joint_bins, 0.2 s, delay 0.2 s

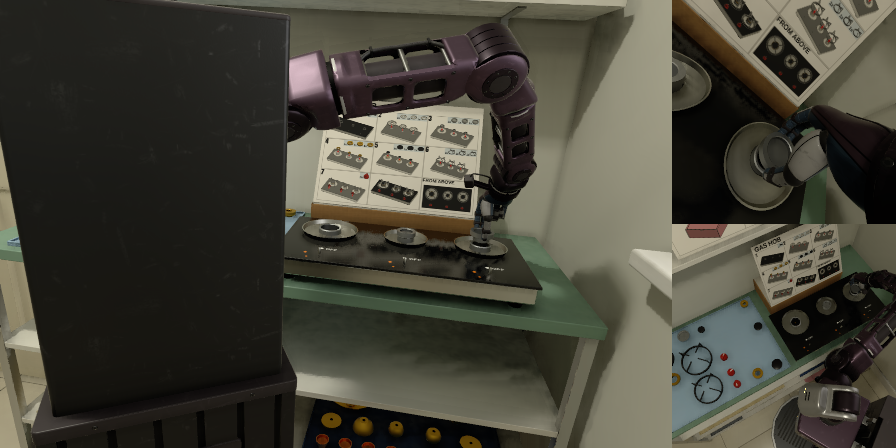R joints 50 118 -104 80 -3 19 111, 162 -668 103, 1 1 -100, 86 -51 0, 45, tips 13 10 104, 21 67 105, 5 67 105, -8 35 47, -18 35 43. Torso joints 715. Base. Camera -561 -5 417, 87 -36 -33, -37 -93 6

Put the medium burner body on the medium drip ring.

127 127 129 127 128 128 128 94 128 128 128 128 128 128 128 128 128 128 128 128 128 128 128 128 128 128 128
